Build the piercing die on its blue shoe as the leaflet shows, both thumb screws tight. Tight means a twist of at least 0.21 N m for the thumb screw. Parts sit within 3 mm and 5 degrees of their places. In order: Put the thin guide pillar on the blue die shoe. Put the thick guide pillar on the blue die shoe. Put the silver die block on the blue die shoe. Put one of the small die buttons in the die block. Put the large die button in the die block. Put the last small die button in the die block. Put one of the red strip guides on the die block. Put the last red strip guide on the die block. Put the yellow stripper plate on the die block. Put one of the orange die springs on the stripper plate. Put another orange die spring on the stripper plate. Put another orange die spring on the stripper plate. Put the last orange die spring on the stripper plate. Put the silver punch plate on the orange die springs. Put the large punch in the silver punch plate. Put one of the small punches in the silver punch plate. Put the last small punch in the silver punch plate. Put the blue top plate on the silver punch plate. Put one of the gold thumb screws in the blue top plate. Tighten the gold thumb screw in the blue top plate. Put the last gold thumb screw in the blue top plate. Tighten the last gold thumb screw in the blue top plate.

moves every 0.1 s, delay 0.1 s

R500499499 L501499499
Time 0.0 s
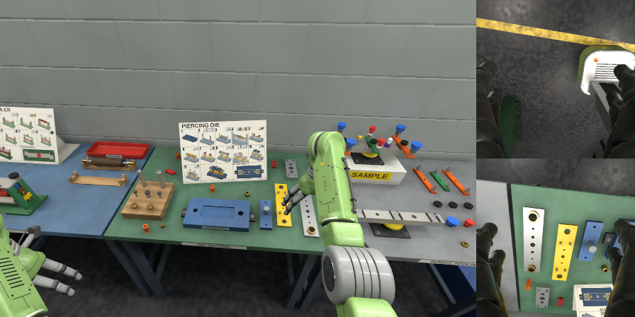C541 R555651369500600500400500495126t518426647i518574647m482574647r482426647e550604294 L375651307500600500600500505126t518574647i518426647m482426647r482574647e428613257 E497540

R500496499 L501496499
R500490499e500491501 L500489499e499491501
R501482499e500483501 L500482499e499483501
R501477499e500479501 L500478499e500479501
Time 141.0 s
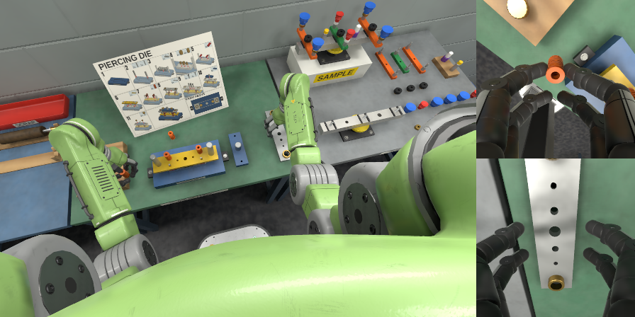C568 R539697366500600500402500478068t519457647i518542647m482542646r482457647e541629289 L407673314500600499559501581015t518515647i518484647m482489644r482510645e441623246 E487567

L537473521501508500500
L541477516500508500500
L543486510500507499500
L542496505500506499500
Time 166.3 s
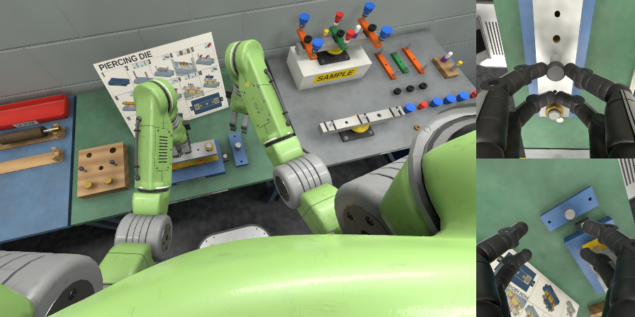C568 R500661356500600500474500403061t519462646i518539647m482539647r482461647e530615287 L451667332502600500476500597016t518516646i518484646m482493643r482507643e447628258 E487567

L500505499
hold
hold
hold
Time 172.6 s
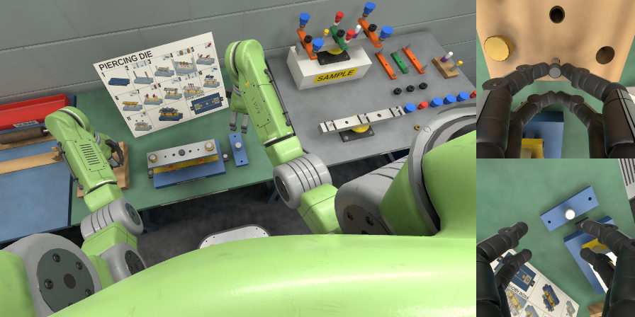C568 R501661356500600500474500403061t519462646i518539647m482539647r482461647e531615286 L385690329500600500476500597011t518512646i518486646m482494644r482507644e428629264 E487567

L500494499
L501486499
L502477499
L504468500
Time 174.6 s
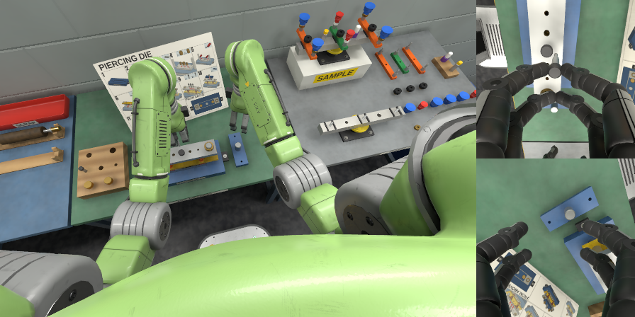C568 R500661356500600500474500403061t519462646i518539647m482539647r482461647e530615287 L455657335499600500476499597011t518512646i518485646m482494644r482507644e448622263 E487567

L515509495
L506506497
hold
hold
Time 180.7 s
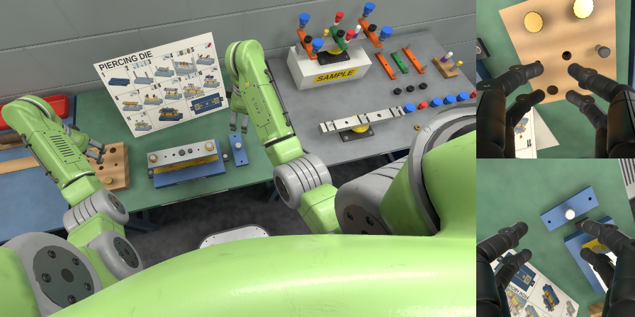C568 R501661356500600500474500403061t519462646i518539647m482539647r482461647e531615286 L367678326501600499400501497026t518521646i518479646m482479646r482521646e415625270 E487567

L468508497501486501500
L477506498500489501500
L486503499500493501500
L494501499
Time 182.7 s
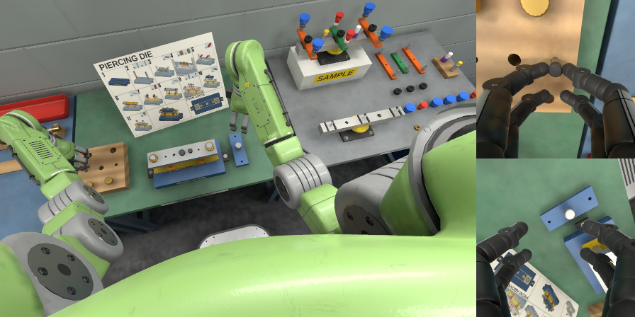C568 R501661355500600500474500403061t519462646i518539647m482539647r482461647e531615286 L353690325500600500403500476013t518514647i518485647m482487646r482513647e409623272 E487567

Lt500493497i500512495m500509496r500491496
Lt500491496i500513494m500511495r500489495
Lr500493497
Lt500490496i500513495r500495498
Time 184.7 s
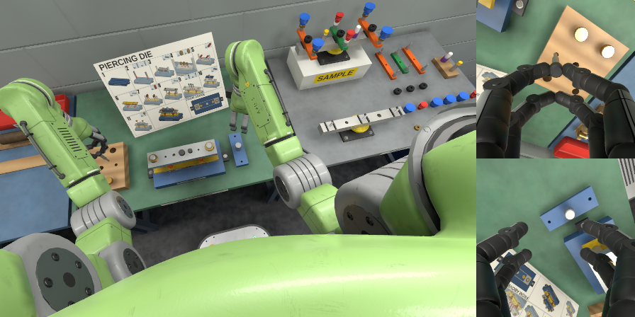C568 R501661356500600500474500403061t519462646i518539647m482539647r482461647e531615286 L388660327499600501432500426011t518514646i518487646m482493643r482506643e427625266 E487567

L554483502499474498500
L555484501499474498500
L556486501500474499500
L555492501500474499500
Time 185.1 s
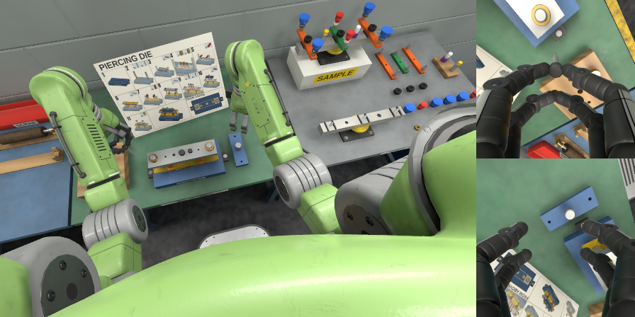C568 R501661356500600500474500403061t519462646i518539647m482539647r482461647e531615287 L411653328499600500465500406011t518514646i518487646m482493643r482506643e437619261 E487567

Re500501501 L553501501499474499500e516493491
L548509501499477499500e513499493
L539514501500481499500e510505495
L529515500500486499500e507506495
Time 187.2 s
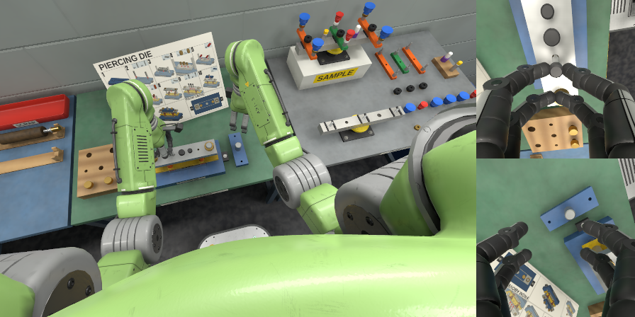C568 R501661356500600500474500403061t519462646i518539647m482539647r482461647e530615287 L436667330500600498506498400011t518514646i518487646m482493643r482506643e444623256 E487567

L500505499
L500502499
hold
hold
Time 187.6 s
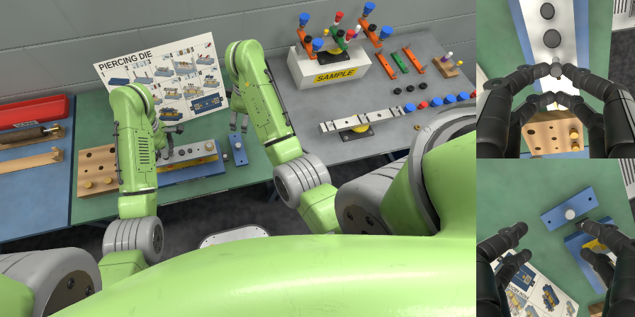C568 R501661356500600500474500403061t519462646i518539647m482539647r482461647e530615287 L436669330500600498506498400011t518514646i518487646m482493643r482506643e444623256 E487567

R499506499500506500500t500502500i500497500m500497500r500503500 L500507499
R498513499500513500500t500506499i500491499m500491499r500509499 L500513499
R496521499501520500500t500502500i500497500m500497500r500503500 L500514499
R495527500501525500500t500499500i500502500m500502500r500498500 L500511499t500493498i500510497m500504499r500496499
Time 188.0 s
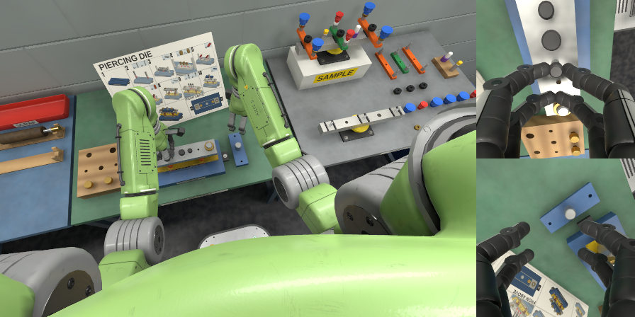C568 R499666356500600500457500410052t519466646i518533646m482533646r482467646e530619287 L436674330500600498506498400011t518514646i518487646m482493643r482506643e444625256 E487567

R494533499501530500500 L501507499t500498499i500503499m500501500r500499500
R493536499501534501500 Lt500501500i500499500m500499500r500501500
R493538499500535501500r500499500 Lt500501500r500501500
R494538500500534500500 Lt500501499i500497500m500498499r500502499
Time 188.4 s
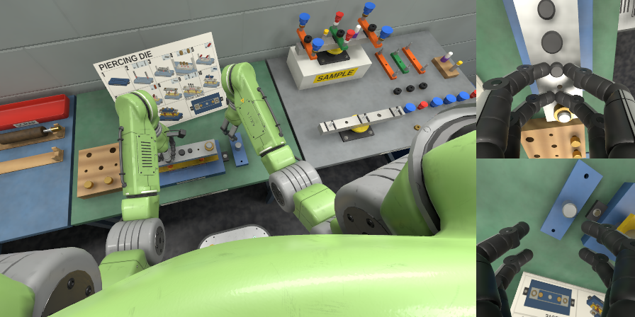C568 R497682356500600500420500440058t519463646i518537647m482537646r482463646e529626287 L436675330500600498506498400014t518515647i518486646m482492644r482507644e444626255 E487567

R494533500501529500500 Lt500502500i500497500m500497500r500503500
R495528499501523501500 Lt500505500i500493501m500493501r500508501
R497520499501516501500 Lt500506500i500492501m500491502r500510502
R499514499501511500500 L500499498t500503500i500495501m500495502r500505502
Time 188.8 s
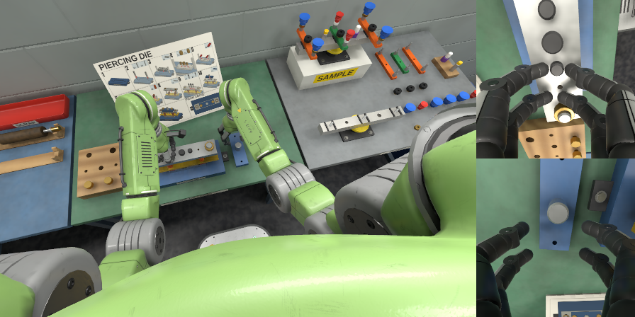C568 R494694356500600499404500471058t519463646i518537647m482537646r482463646e529630287 L436675330500600498506498400021t518520646i518483646m482486644r482514644e444626255 E487567

R499506499 L498491497r500502501
L494482497t500497500i500498501
L487479495i500501500m500499500r500501500
R501500499500500501500 L478483492i500502500m500499501r500501501
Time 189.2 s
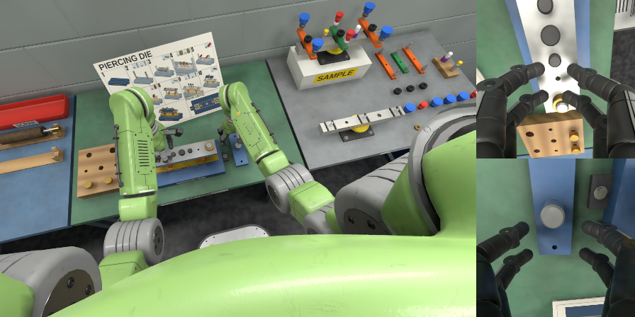C568 R494696356501600500403501476058t519463646i518537647m482537646r482463646e528631287 L433669329500600499506499400023t518519646i518480647m482484645r482516646e444624255 E487567

L466490488m500498501r500502501
L457497485
L453505483500500501500
L453511484
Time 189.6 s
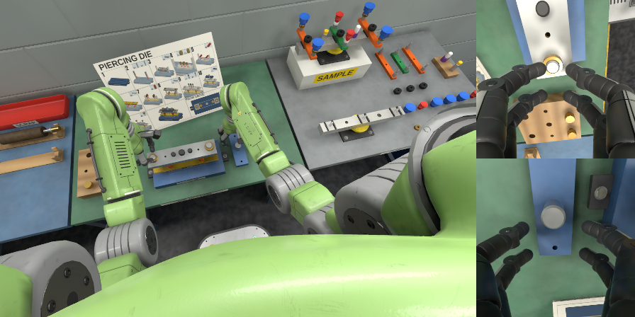C568 R494696356500600500403500476058t519463646i518537647m482537646r482463646e529631287 L416668323501600499506499400021t518518646i518482647m482482646r482518646e440623253 E487567

L454516485
L455520485e491504499
L455521484501500501500e490503500
L456521484
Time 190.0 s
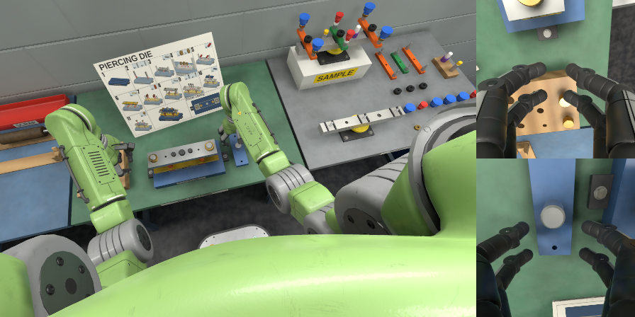C568 R494696356500600500403500476058t519463646i518537647m482537646r482463646e529631287 L396676316501600499506499400021t518518646i518482647m482482646r482518646e436624252 E487567

L461520486
L466516489
L475512491
L484509494
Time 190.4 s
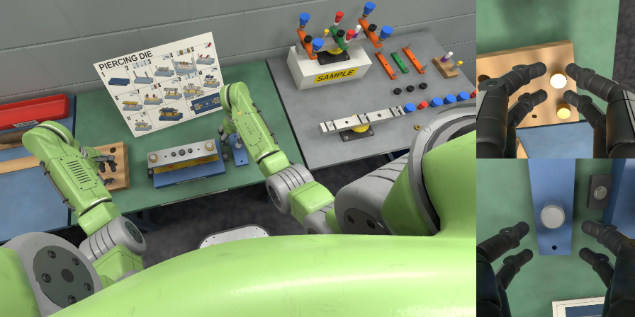C568 R494696356500600500403500476058t519463646i518537647m482537646r482463646e529631287 L381683311501600499506499400021t518518646i518482647m482482646r482518646e432626254 E487567

L493504497
hold
L501499499
hold
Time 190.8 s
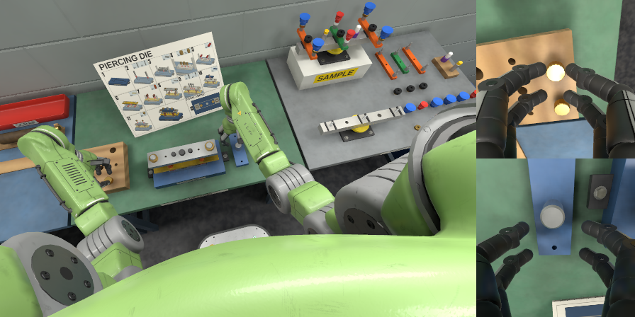C568 R494696356500600500403500476058t519463646i518537647m482537646r482463646e529631287 L379685311500600500506500400021t518518646i518482647m482482646r482518646e431626254 E487567

R501500499
R501506499
R502512499
R502516500
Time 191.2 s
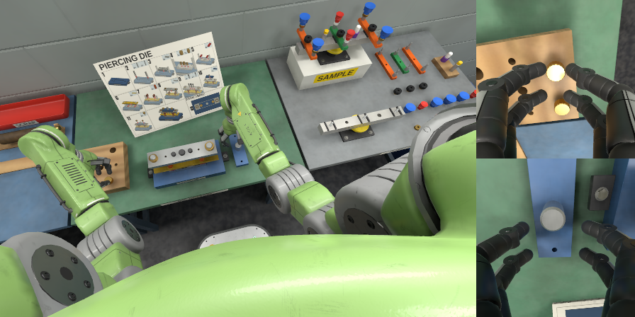C568 R495699356500600500403500476058t519463646i518537647m482537646r482463646e529631287 L379685311500600500506500400021t518518646i518482647m482482646r482518646e431626254 E487567

R501517499t500502500i500497500m500497500r500503500
R501511499t500508500i500492500m500492500r500508500
R501505499t500502500i500496500m500496500r500504500
Rt500510498i500485497m500485497r500515497
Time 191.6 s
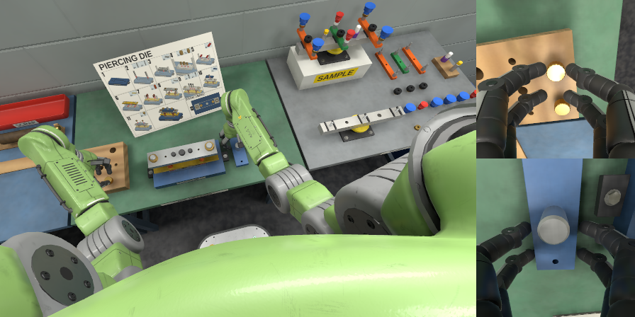C568 R495704356500600500403500476049t519468646i518532647m482532647r482467647e529632287 L379685311500600500506500400021t518518646i518482647m482482646r482518646e431626254 E487567

R500501499t500518495i500474492m500474492r500526492
R500500499t500524492i500466487m500467487r500534487
Ri500468488m500468488r500533488
Rm500469489
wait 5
R502498498
R503497496
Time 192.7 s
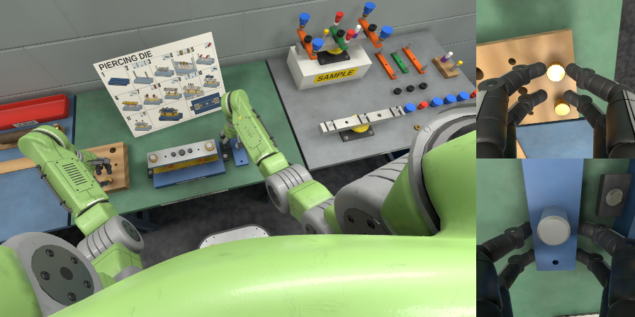C568 R495704356500600500403500476044t519470645i518529646m482529646r482470646e529632287 L379685311500600500506500400021t518518646i518482647m482482646r482518646e431626254 E487567

R505497494
R506497493
R506498494 L501499498
R504499496t500517495i500476492m500476492r500525492
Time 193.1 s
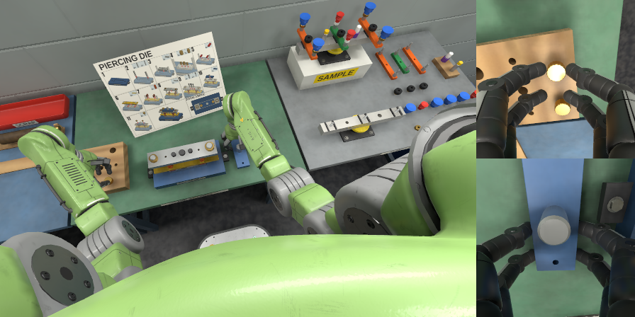C568 R497704353500600500403500476044t519470645i518529646m482529646r482470646e531633284 L379685311500600499506500400021t518518646i518482647m482482646r482518646e431626253 E487567

R503499498t500506499i500491498m500491498r500509498
Rt500499500i500501500m500501500r500499500
Rm500501500
Rt500498500i500501500m500501500r500498500
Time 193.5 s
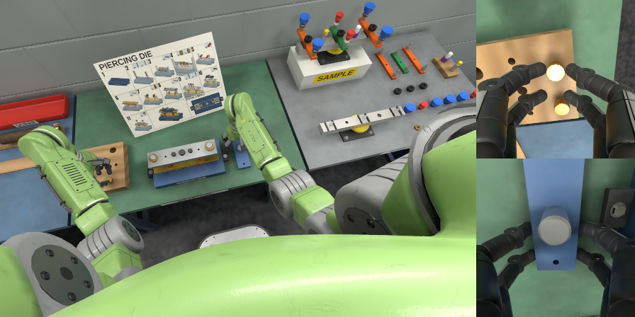C568 R497704353500600500403500476049t519468646i518532646m482532646r482468646e531633284 L379685311500600500506500400021t518518646i518482647m482482646r482518646e431626254 E487567

Rt500498500i500501500m500501500r500498500
Rt500496500i500503500m500503500r500496500
R501500499t500497500i500503500m500503500r500497500
hold
Ri500502500m500502500r500499500
Rt500499501m500502501r500499501
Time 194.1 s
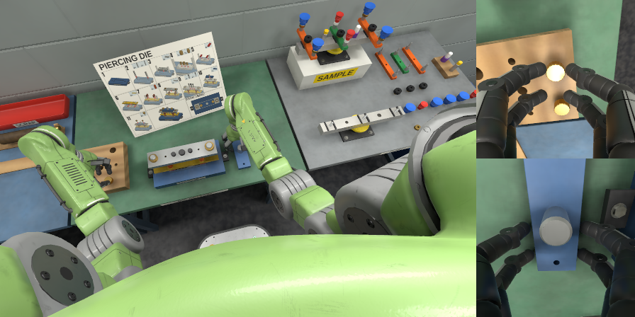C568 R497704353500600500403500476056t519464646i518536646m482536646r482464646e531633284 L379685311500600500506500400021t518518646i518482647m482482646r482518646e431626254 E487567

Ri500502501r500498501
Rt500499501
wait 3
R500498499t499499500i500501500m500502500r500499500
R501490497
R502483495e502495496
R503481490t500499500
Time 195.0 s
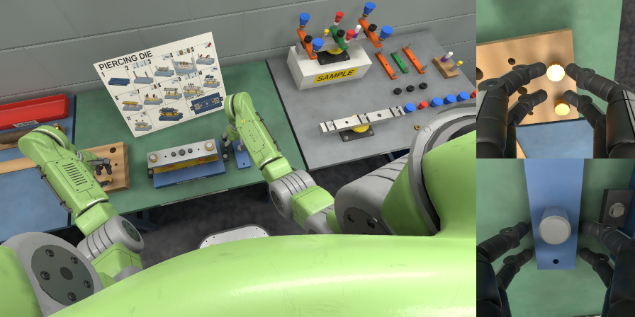C568 R497702353500600500403500476060t518462647i518538647m482538647r482462647e531633283 L379685311500600500506500400021t518518646i518482647m482482646r482518646e431626254 E487567

R504483485
R505490483
R504495485
R503499490
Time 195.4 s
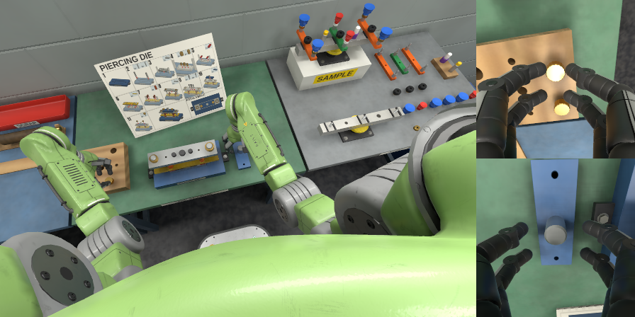C568 R499697347500600500403500476061t518462647i518538647m482539647r482462647e534634277 L379686311500600500506500400021t518518646i518482647m482482646r482518646e431627254 E487567

hold
hold
hold
hold
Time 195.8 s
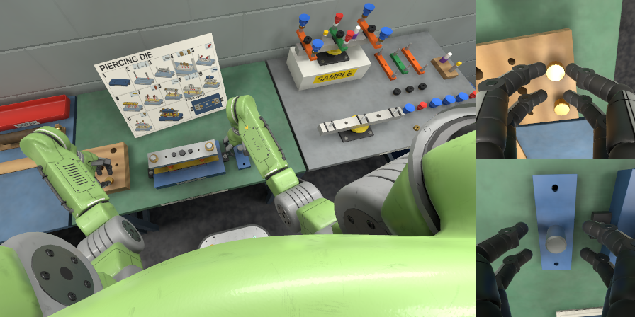C568 R499697345500600500403500476061t518462647i518538647m482539647r482462647e534634276 L379686311500600500506500400021t518518646i518482647m482482646r482518646e431627254 E487567

hold
R500506499500501500500
R499513499
R500517499
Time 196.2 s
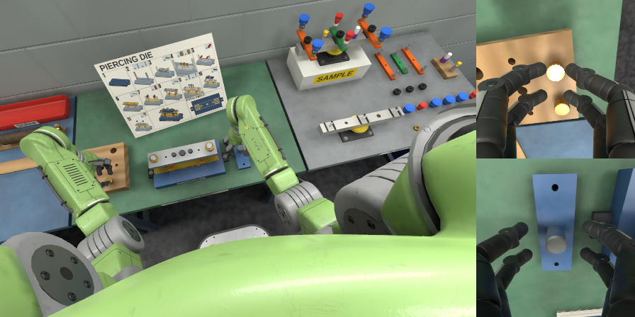C568 R499699345500600500403500476061t518462647i518538647m482539647r482462647e534634277 L379686311500600500506500400021t518518646i518482647m482482646r482518646e431627254 E487567

R500516500t500503500i500497500m500497500r500503500
R501512499t500508500i500492500m500492500r500509500
R501505499501500500500t500512500i500488500m500488500r500512500
R501502499t500512500i500488500m500488500r500512500
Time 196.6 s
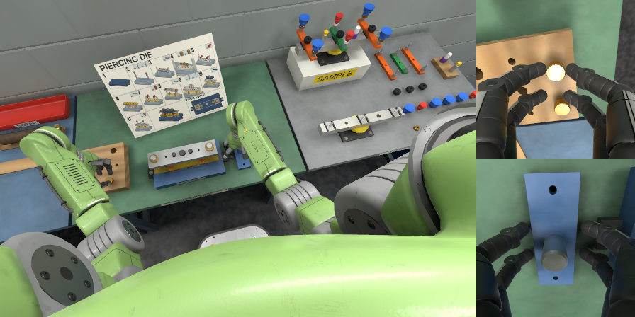C568 R499705345500600500403500477051t518467647i518534647m482534647r482467647e534635277 L379686311500600500506500400021t518518646i518482647m482482646r482518646e431627254 E487567

Rt500504499i500494499m500495499r500506499
R500500499t500513496i500481494m500482494r500519494
Rt500522492i500469488m500469488r500532488
Rt500524491i500466486m500467487r500534486
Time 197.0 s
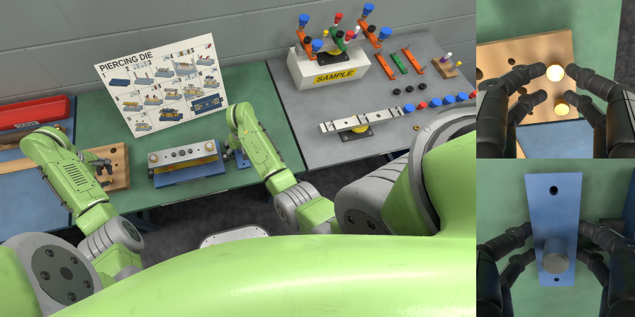C568 R499705346500600500403500476045t518470647i518530647m482530647r482470647e534635277 L379686311500600500506500400021t518518646i518482647m482482646r482518646e431627254 E487567

Ri500467487
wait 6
R500497499
R500494499
R499487499500498500500
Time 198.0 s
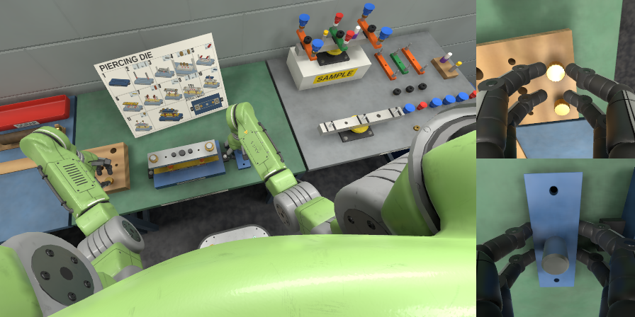C568 R499705345500600500403500477044t518470646i518530647m482530646r482470646e534635276 L379686311500600500506500400021t518518646i518482647m482482646r482518646e431627254 E487567

R497477500501497500500
R493467498501495500500
R490457496500492500500
R487450496500488500500
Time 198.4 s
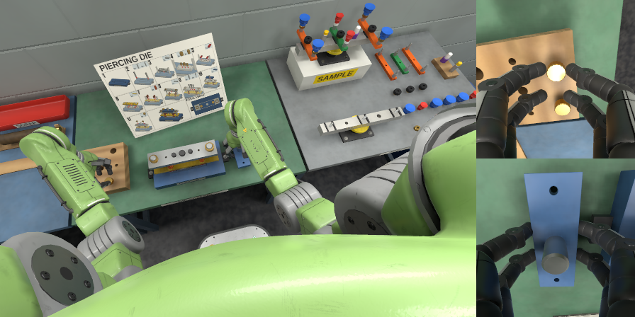C568 R497696344500600500404501471044t518470646i518530647m482530646r482470646e533633276 L379686311500600499506499400021t518518646i518482647m482482646r482518646e431627253 E487567

R485448496500486500500
R481450495500484500500
R480456495499482500500
R479466494499481500500
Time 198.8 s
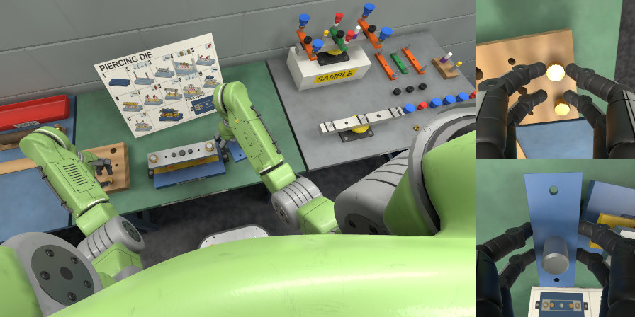C568 R490676343500600501413500451044t518470646i518530647m482530646r482470646e530627279 L379686311500600499506499400021t518518646i518482647m482482646r482518646e431627253 E487567

R479476494500482500500
R479486494500482500500
R479492493500481500500
R479495493500481500500
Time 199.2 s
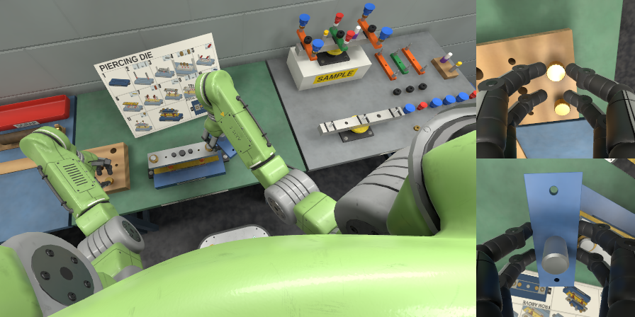C568 R481669340500600500430500429044t518470646i518530647m482530646r482470646e526623281 L379686311500600499506500400021t518518646i518482647m482482646r482518646e431627253 E487567

R480495494500481501500
R480496493500482501500
R480496493500482500500
R480496493500482500500
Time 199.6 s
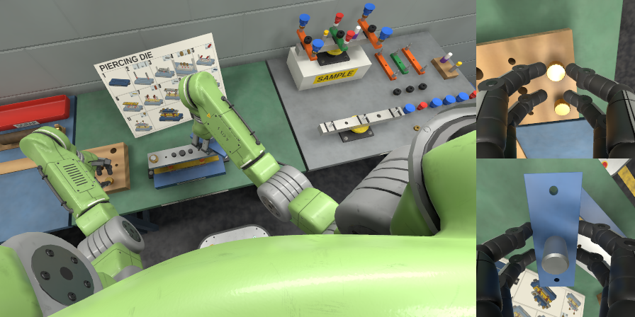C568 R472668338500600500452500412044t518470646i518530647m482530646r482470646e522622282 L379686311500600499506500400021t518518646i518482647m482482646r482518646e431627253 E487567

R480496494500482501500
R480496493500481501500
R480496493501481501500
R480496493501482501500
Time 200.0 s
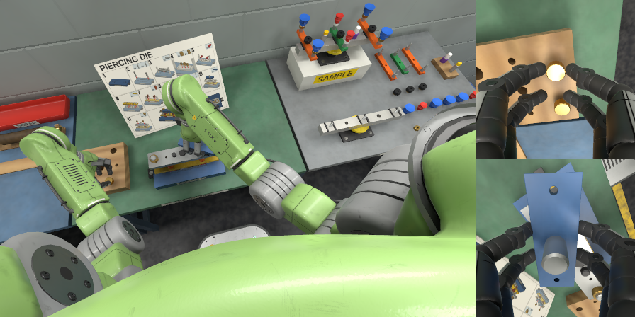C568 R463668335500600500479500402044t518470646i518530647m482530646r482470646e517620283 L379686311500600500506500400021t518518646i518482647m482482646r482518646e431627253 E487567

R481496493500482500500
R481495493500482500500
R481497494500482501500
R484500495500484501500
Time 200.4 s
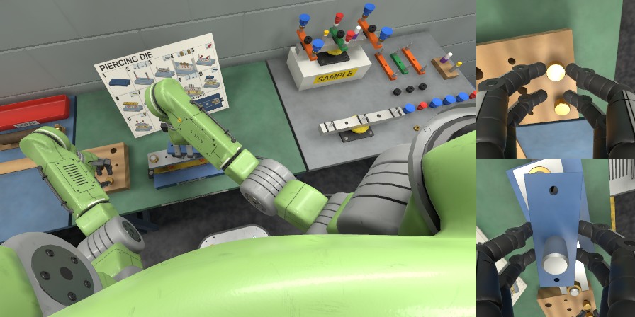C568 R454669333501600500506500400044t518470646i518530647m482530646r482470646e512618284 L379686311500600500506500400021t518518646i518482647m482482646r482518646e431627253 E487567

R487502495500487501500
R492503496500492501500
R495502497500495501500
hold
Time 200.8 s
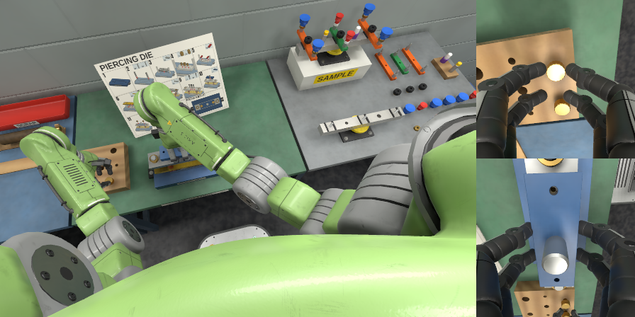C568 R448671331500600500522500403044t518470646i518530647m482530646r482470646e510618285 L380686311500600500506500400021t518518646i518482647m482482646r482518646e432627253 E487567

R501497499501499500500
R502496499
hold
hold
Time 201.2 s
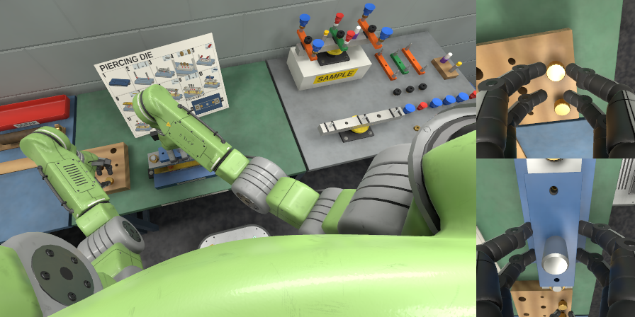C568 R448672331500600500524500403044t518470646i518530647m482530646r482470646e509618285 L379686311500600500506500400021t518518646i518482647m482482646r482518646e431627253 E487567

R501496499
R501497499
R501498499500501501500
R501499499
R501499499
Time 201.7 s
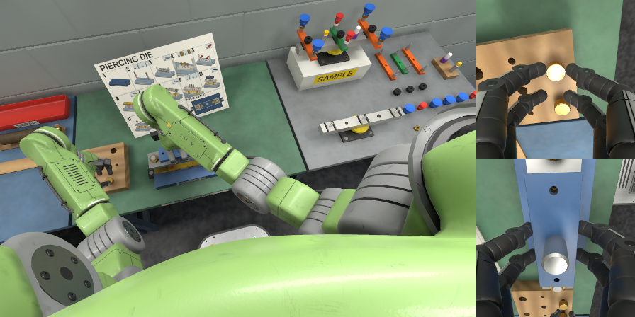C568 R448672331500600500523500403044t518470646i518530647m482530646r482470646e510618285 L379686311500600500506500400021t518518646i518482647m482482646r482518646e432627253 E487567

R501499499
R501499499
R501500499
R501501499
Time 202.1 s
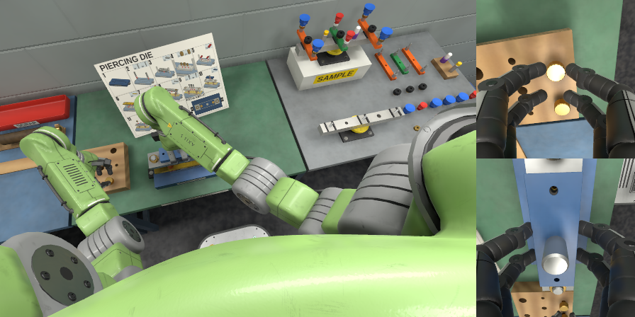C568 R447673332499600500523500403044t518470646i518530646m482530646r482470646e509619285 L379686311500600500506500400021t518518646i518482647m482482646r482518646e431627253 E487567

R501501499
hold
hold
hold
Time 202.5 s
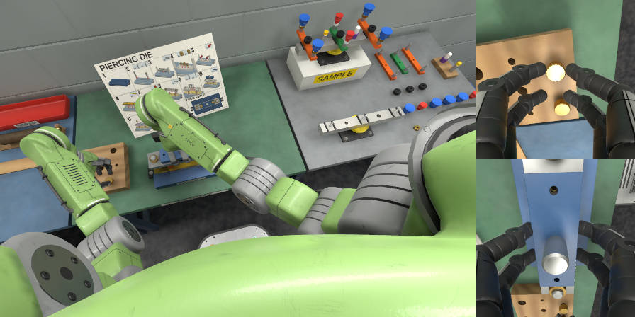C568 R448675331500600500523500403044t518470646i518530646m482530646r482470646e509619285 L379686311500600499506499400021t518518646i518482647m482482646r482518646e431627253 E487567

hold
R501497498
R500498499
R500498499
